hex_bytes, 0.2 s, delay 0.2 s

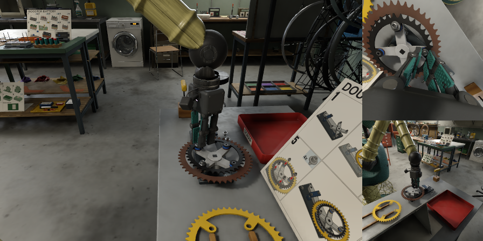R 61 346 532, 0 100 0, -51 0 86, 17. Base. Camera 1312, 0 48 87, 100 0 0

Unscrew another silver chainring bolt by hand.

8077BF8027F7801C4AD98800800800
